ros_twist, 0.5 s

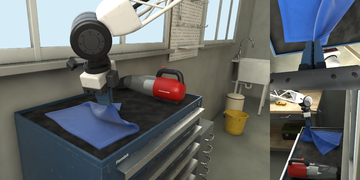R 584 385 1077, 9 -32 -94, 25 -91 33, 3. Camera 191 769 1267, 58 -77 -28, -79 -61 3

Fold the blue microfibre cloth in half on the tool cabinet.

twist: {linear: {x: -0.029, y: 0.060, z: -0.093}, angular: {x: -0.27, y: -0.12, z: 0.58}}
gripper: {position: 0.000}
